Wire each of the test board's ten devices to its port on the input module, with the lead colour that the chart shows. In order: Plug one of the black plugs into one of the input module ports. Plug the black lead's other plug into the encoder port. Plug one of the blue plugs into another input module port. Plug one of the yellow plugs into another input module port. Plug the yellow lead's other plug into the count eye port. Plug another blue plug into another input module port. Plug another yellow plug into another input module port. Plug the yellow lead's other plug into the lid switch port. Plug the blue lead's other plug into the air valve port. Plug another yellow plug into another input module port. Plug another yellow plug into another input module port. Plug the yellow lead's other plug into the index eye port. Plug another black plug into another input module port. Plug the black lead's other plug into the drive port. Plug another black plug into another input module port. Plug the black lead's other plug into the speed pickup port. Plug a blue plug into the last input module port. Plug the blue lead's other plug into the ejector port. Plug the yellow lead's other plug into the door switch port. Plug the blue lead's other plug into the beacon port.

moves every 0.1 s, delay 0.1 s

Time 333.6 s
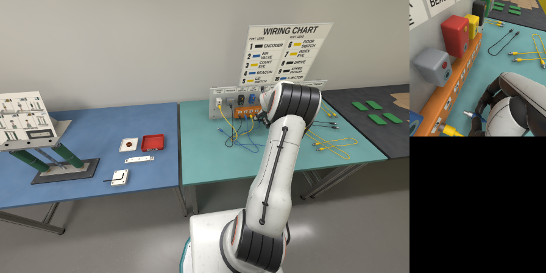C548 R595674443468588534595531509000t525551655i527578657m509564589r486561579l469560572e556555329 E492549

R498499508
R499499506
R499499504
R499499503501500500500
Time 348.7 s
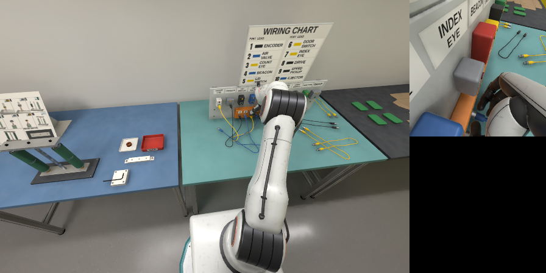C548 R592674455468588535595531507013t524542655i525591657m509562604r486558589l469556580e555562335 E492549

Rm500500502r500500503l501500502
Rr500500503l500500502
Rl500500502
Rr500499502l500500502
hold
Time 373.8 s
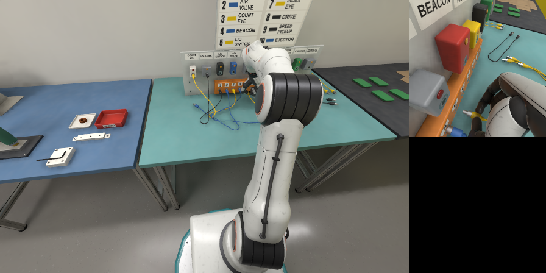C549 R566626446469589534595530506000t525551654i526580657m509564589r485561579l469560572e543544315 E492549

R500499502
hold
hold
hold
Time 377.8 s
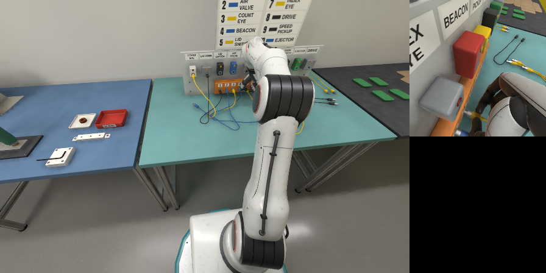C549 R566625450468589532595531508000t525550654i526580657m509564589r485561579l469560572e543547320 E492549

hold
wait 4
R500500500
hold
R499500500t501506498i501493497
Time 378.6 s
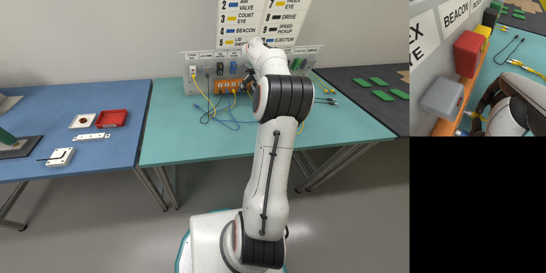C549 R566625450468589532595531508000t525550654i526580657m509564589r485561579l469560572e543547320 E492549

R499499501t501508497i501492496
R500499502t501509496i502491495
Rt502511496i502489495
R500499501t502512495i502488494
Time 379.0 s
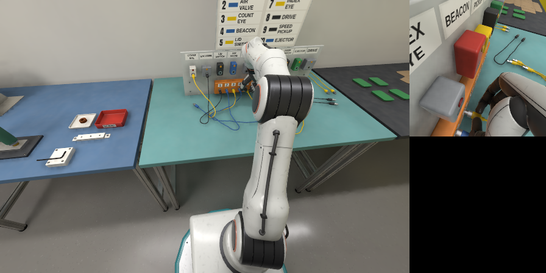C549 R566625451468589532595531508000t524551654i526580657m509564589r485561579l469560572e543548320 E492549

R500499502t503513494i503487493
hold
hold
hold
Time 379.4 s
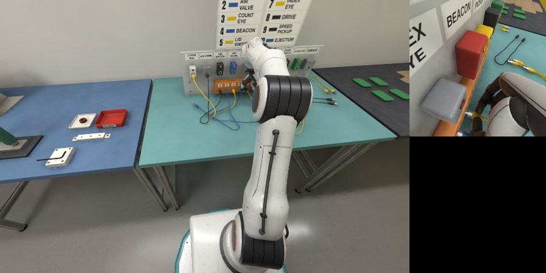C549 R566626451468589532595531508000t524551654i527580657m509564589r485561579l469560572e543548321 E492549

Rt503515493i502484491
R499498502t503517492i502483490
R499497503
R498497503i500483490
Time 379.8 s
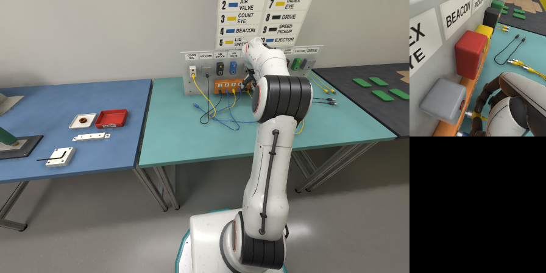C549 R566626451468589532595531508000t524551654i530579657m509564589r485561579l469560572e543548321 E492549

R498498504
R498498504
R498499503
R498499504
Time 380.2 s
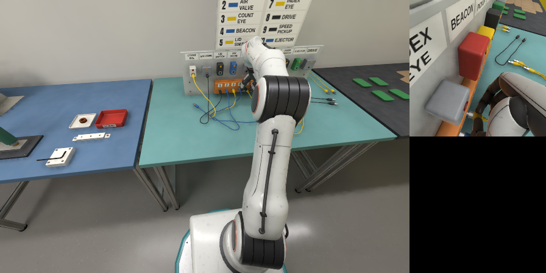C549 R566625452468589532595531508000t522552654i526579656m509564589r485561579l469560572e543549322 E492549

R498499505t506517492
R498498505
R498498505
R498498505
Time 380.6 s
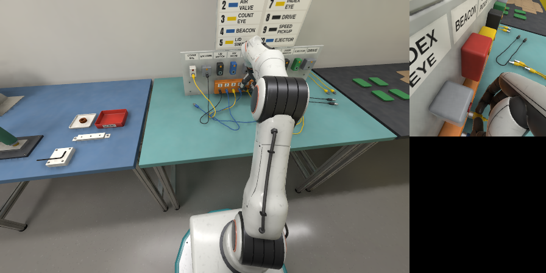C549 R566625453468589532595531508000t522552654i526579656m509564589r485561579l469560572e543550323 E492549

R498498505
R498498506
Rt505517492
hold
R499498505
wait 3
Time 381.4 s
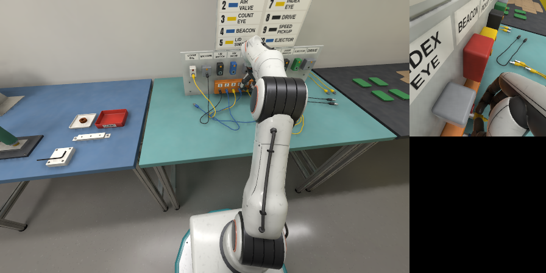C549 R566625454468589532595531508000t520552654i526579657m509564589r485561579l469560572e543550324 E492549

R498498503
R499498500
R499498499
R499498497
R500498497
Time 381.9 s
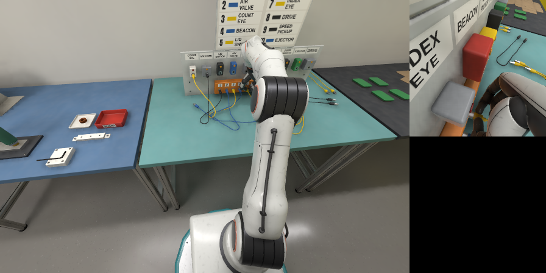C549 R566625454468589532595531508000t521552654i526579657m509564589r485561579l469560572e543550323 E492549

R501499497
hold
hold
hold
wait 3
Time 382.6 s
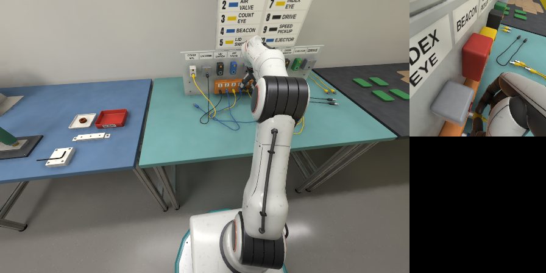C549 R566625453468589532595531509000t522551654i526579657m509564589r485561579l469560572e543549322 E492549

hold
R500499499
hold
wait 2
R500499499
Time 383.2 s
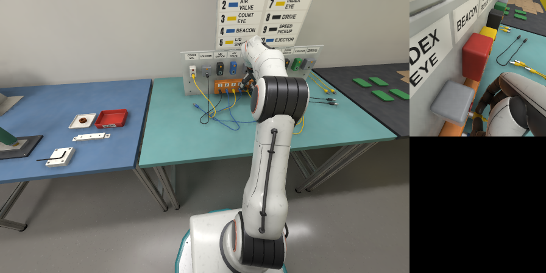C549 R566625453468589532595531509000t522552654i526579657m509564589r485561579l469560572e543550323 E492549

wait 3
Rt502512494i502488493
Rt501504498i501496498
Rt500499500i500501500
Rt500499500
Rt501498500i500502500
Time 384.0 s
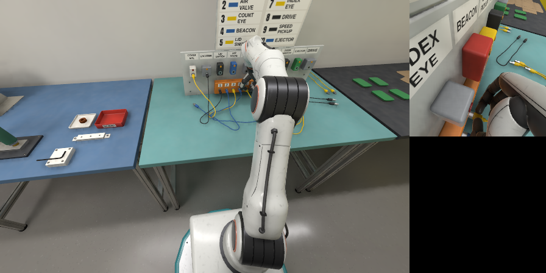C549 R566625453468589532595531508001t522550654i526581657m509564589r485561579l469560572e543550323 E492549

Rt501498500i500502500
Rt501493501i499508500m500499503r500499502l500499502
Rt501492500i498510499m500499508r500498506l501497504
Rt501495500i499507499m500499508r501495507l501497508
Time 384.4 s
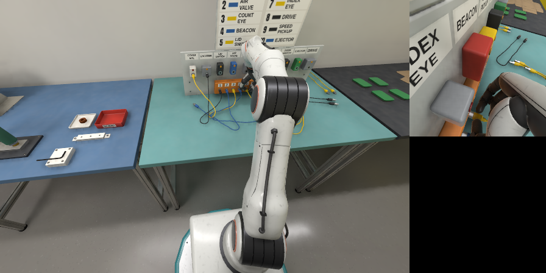C549 R566625453468589532595531508011t523544655i525588657m509563593r485560582l469558574e543550323 E492549

Rt501499500m500500509r500498508l500499505
Rm500499508r500500505l500499503
Rm500499507r500501505l501500502
Rm500500503r500500503l501500502
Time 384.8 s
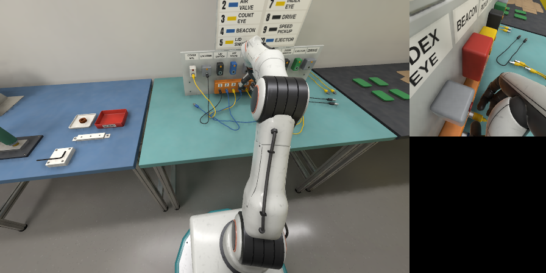C549 R566625453468589532595531509013t524543655i525591656m509562604r486558590l469556580e543550323 E492549

Rm500500502r500500503l501500502
Rr500499502l500500502
Rl500500502
Rr500500501l500500502
hold
Rl501499501
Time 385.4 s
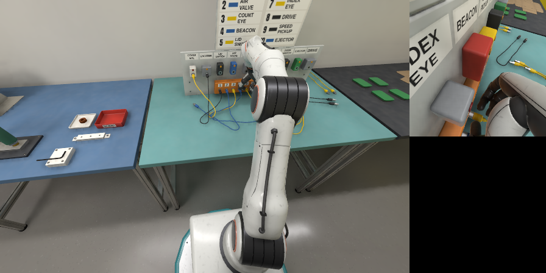C549 R566625453468589532595531509012t524543655i525591656m509562605r486557594l469556584e543550323 E492549

R500496498
R500487494
R504478487
R515477478501501498500
R526483473501502496500
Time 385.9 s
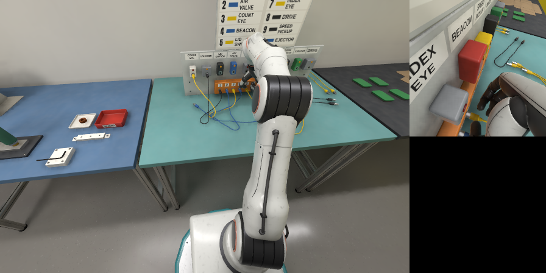C549 R567619449469589532595530508012t524543655i525591656m509562605r486557594l470555584e544545317 E492549

R533489472501502494500
R538494473501502493500
R539495473502503493500
R539495474502503493500
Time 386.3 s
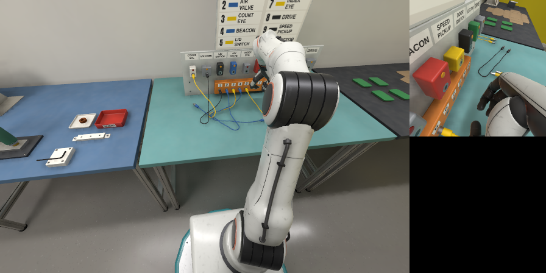C549 R583615438478591536597521506012t524543655i525591656m509562605r486557594l470555584e545539306 E492549

R539498475501504493500
R540503478500505494500
R542507481500505495500
R544509483499505495500
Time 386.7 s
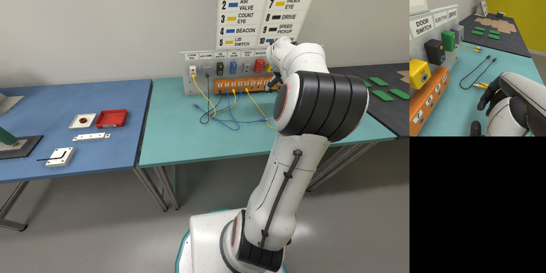C549 R601615428488592538599513501012t524543655i525591656m509562605r486557594l470555584e547537300 E492549

R543510484499506495500
R542510485500506494500
R541510484500506494500
R538510484500505495500
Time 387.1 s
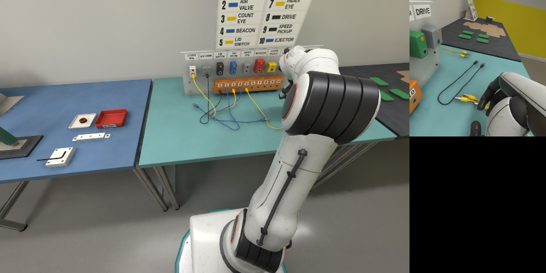C549 R621620421498592538600506493012t524543655i525591656m509562605r486557594l470555584e551538301 E492549

R529509488500504496500
R520506493500503497500
R509502497500502498500
hold
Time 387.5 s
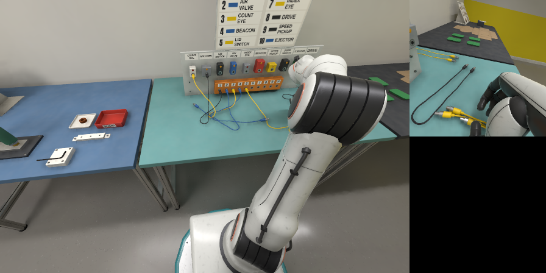C549 R632623417503592538599502489012t524543655i525591656m509562605r486557594l470555584e553538301 E492549

hold
hold
R500501500
R500503501
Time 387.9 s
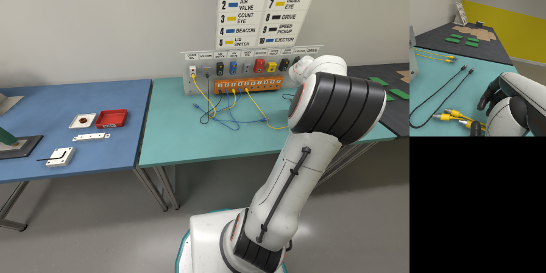C549 R633623417504592538599501488012t524543655i525591656m509562605r486557594l470555584e554539302 E492549

R500504501500499500500
R500504501
R501505501500499500500
R501505501500498500500
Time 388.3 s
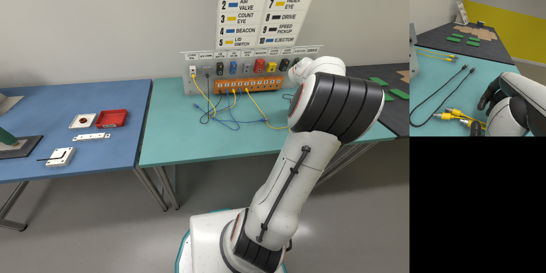C549 R633626418504592538599501489012t524543655i525591656m509562605r486557594l470555584e554539303 E492549

R501504501
R500503501500499500500
R500503501
R500504500500499499500
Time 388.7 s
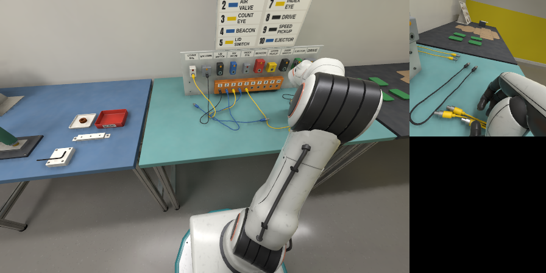C549 R634628419503593538600501491012t524543655i525591656m509562605r486557594l470555584e555540304 E492549

R500504500
R499504500500499500500
R499504500
R500505500
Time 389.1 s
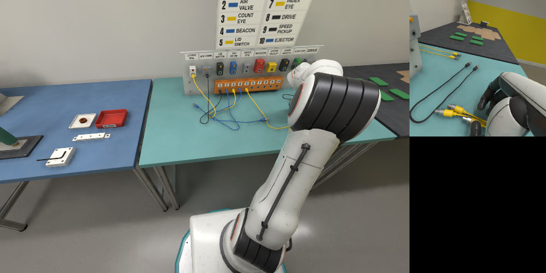C549 R634630419503593537600500492012t524543655i525591656m509562605r486557594l470555584e555540305 E492549

R499505500
R499505500
R497503500
R495501499
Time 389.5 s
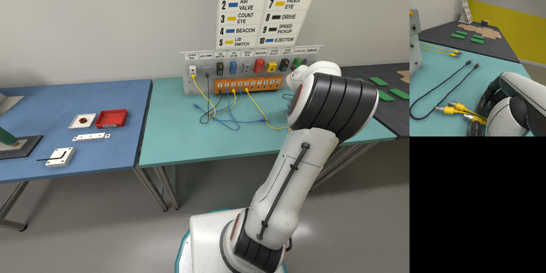C549 R634633419503593537600500492012t524543655i525591656m509562605r486557594l470555584e555541305 E492549

R494499499500499500500
R494500499
R494500499500498500500
R494500500500496500500
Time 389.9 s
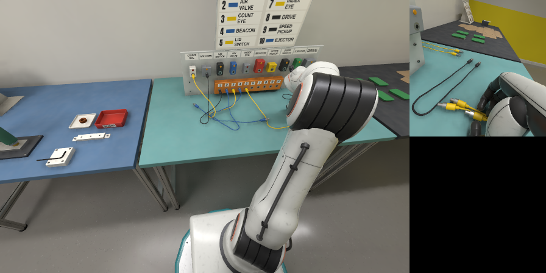C549 R631633419502593537600500493012t524543655i525591656m509562605r486557594l470555584e555540305 E492549

R495499500500495500500
R495499500500495500500
R495498499500494500500
R495499500500493500500
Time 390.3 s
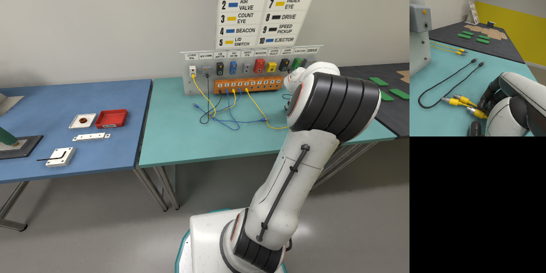C549 R629634420500593537600500500012t524543655i525591656m509562605r486557594l470555584e554539303 E492549

R496499500501494500500
R497499500
R498498499500499500500
R499499499
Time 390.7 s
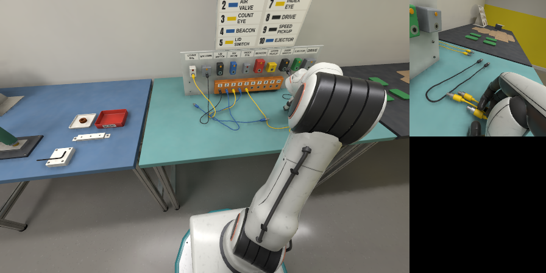C549 R627633420497593538600500508012t524543655i525591656m509562605r486557594l470555584e554539302 E492549

hold
hold
hold
hold
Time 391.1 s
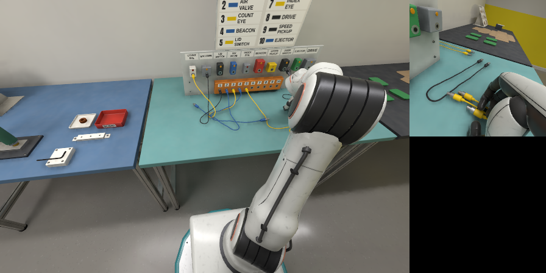C549 R627633420497593537600500508012t524543655i525591656m509562605r486557594l470555584e554539302 E492549

hold
hold
hold
R498499499
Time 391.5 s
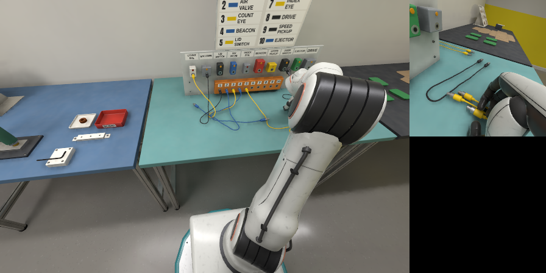C549 R627633420497593537600500508012t524543655i525591656m509562605r486557594l470555584e554539302 E492549

R496498499501502501500
R494498498
R494498498500501500500
R494499499
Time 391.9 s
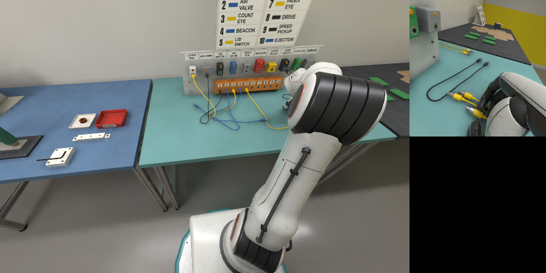C549 R626633420497592538600501506012t524543655i525591656m509562605r486557594l470555584e553538301 E492549

R493499500
R493499500
R494499499500499500500
R495500499500498501500
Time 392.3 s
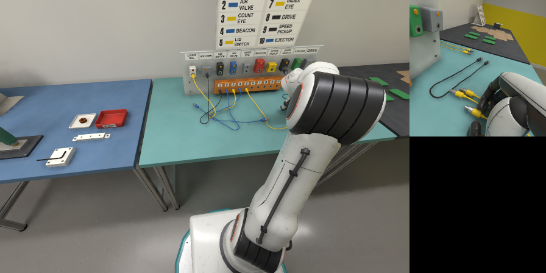C549 R623633420497593538600500506012t524543655i525591656m509562605r486557594l470555584e552538301 E492549

R495500499
R495500499500499500500
R494500499500498500500
R495500500500498500500
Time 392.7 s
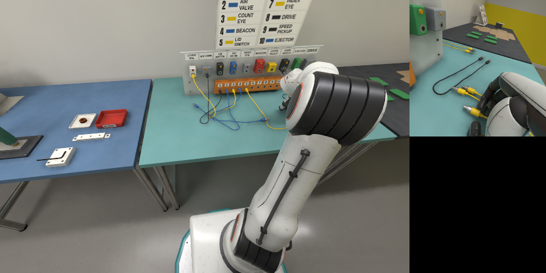C549 R620634420496593538600501508012t524543655i525591656m509562605r486557594l470555584e551537300 E492549

R496499500500498500500
hold
R499499499
hold
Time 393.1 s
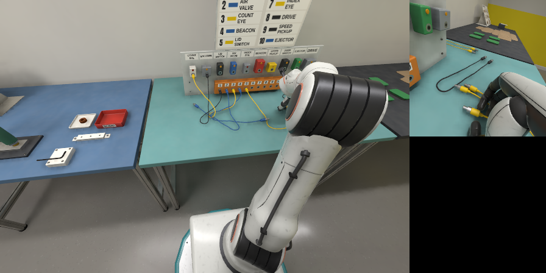C549 R619634420495593537599501511012t524543655i525591656m509562605r486557594l470555584e551537300 E492549

hold
Ri500499501
hold
hold
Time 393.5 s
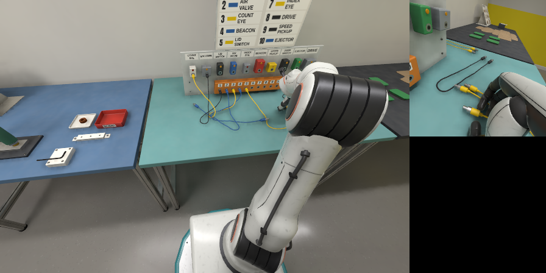C549 R619634420495593537599501511012t524543655i525591657m509562605r486557594l470555584e551537300 E492549

hold
hold
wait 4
R500499500
R501499501
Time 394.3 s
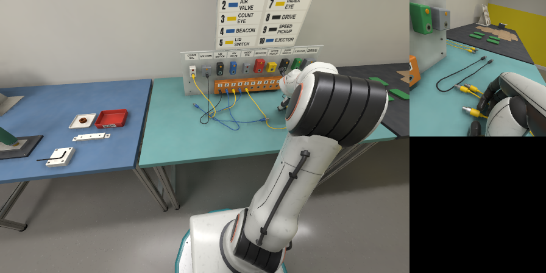C549 R619634420495593537599501511012t524543655i525590657m509562605r486557594l470555584e551537300 E492549

R501500502
hold
R500500501
R500500501501500499500
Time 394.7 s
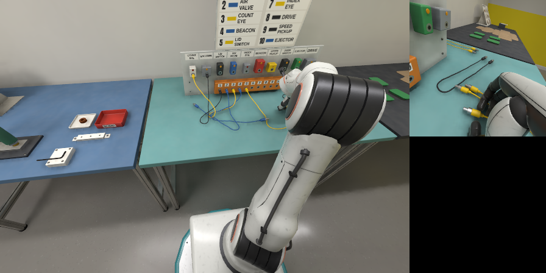C549 R620634421495593537599501511012t524543655i525590657m509562605r486557594l470555584e552538301 E492549

R500501501
R500501500
R500501500
R499501499
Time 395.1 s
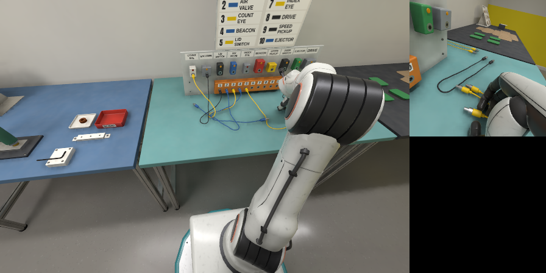C549 R620635422496592538599500511012t524543655i525590657m509562605r486557594l470555584e552538301 E492549

R499502499
hold
R500499499
hold
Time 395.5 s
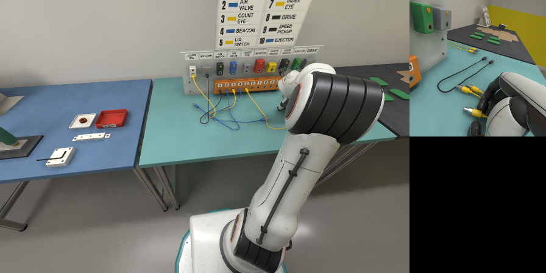C549 R620635422496592538599500511012t524543654i525590657m509562605r486557594l470555584e552538301 E492549

Ri499501499
hold
hold
hold
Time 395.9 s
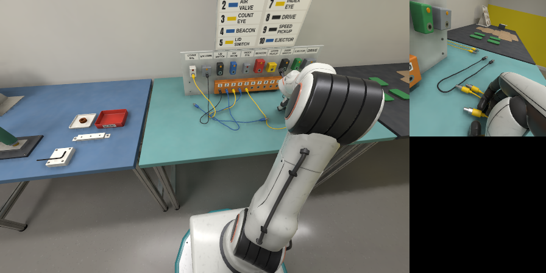C549 R620635422496592538599500511012t524543655i525591656m509562605r486557594l470555584e552538301 E492549

Rt501500500i500499500
Rt500504500i500497501
Rt500505500i500496501
Ri501495500
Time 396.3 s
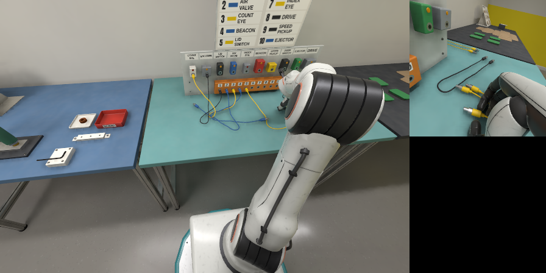C549 R620635422496592538599500511008t524546655i525589657m509562605r486557594l470555584e552538301 E492549

R499499499i501495500
Rt500502500i501495500
Rt500502500i500495500
Rt500503500i500495500
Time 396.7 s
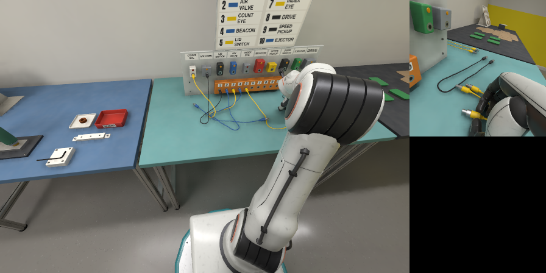C549 R620635422496592538599500511002t524549655i526583657m509562605r486557594l470555584e552538301 E492549

Rt500503500i500495500
Rt500501499i500498499
R500500499t501504497i501495496m500500496r500500497l500501497
Rt501508496i502492495m500499495r500500496l501500496
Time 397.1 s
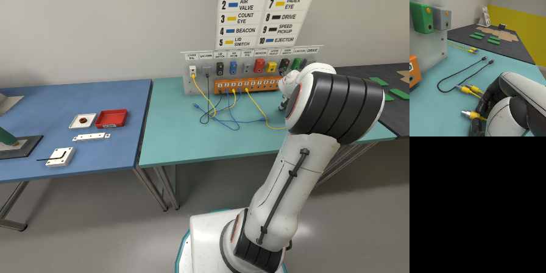C549 R620635422496592538599500511001t524549655i526581657m509562605r486557594l470555584e552538301 E492549

R500500499r500500496l501501496
R500500499t501509496i501491496m500500495r500500496l501501496
R500501499m500500495r500500496
Rt501509497r500501496l500501497
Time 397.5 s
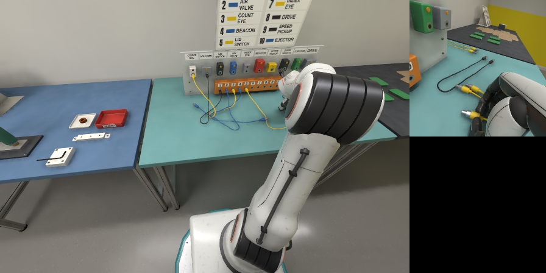C549 R620635422496592538599500511000t525551654i526580656m509561598r486557588l470557578e552538301 E492549

Rm500500496r500501496l500501497
Rm500500496r500501496l500501497
hold
Rm500501497r499501496l500501497
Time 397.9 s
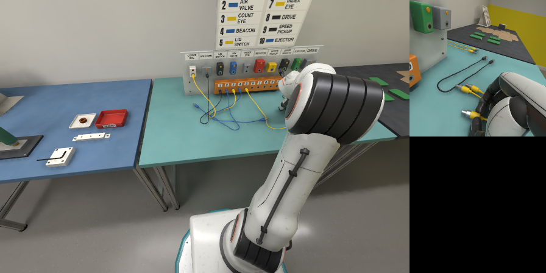C549 R620635422496592538599500511000t525551654i526580656m509561593r486558583l470558575e552538301 E492549

hold
Rm500502498r499502498
hold
Rm500502498r500502499
R499500499
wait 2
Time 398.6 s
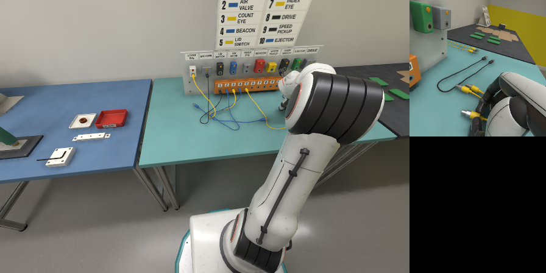C549 R620635422496592538599500511000t525551654i526580656m509564589r486560580l469559573e552538301 E492549

hold
R500501499
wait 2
R500497499
R499493499
R495486499500499500500
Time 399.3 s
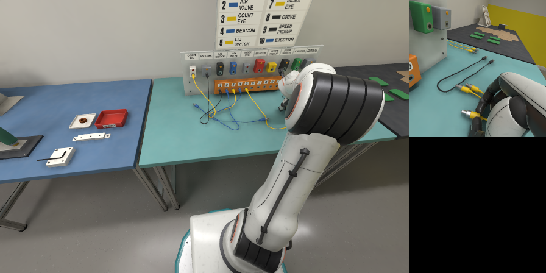C549 R620635421496592538599500511000t524551654i526580656m509564589r486560580l469559572e551538300 E492549

R489480498
R480474496500499500500
R472470495500498500500
R467471495499498500500
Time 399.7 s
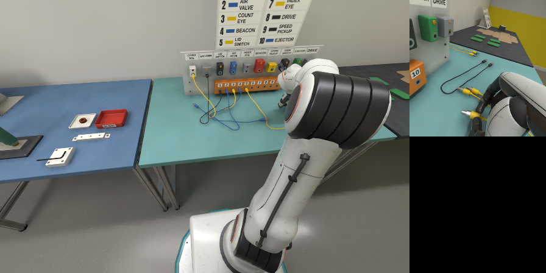C549 R613625420495592538599500512000t524551654i526580656m509564589r486560580l469559572e547535294 E492549

R464475496
R462481497
R459485497
R458486495500500501500
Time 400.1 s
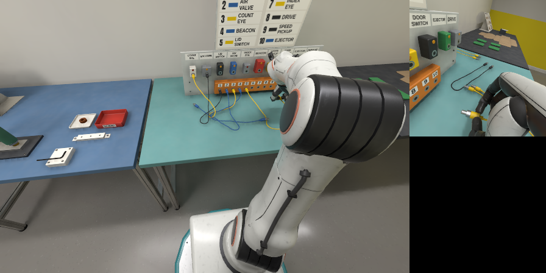C549 R597615419495592538599500513000t524551654i526580656m509564589r486560580l469559572e542533288 E492549

R458486494
R459485493499500501500
R460485493499501501500
R459485494
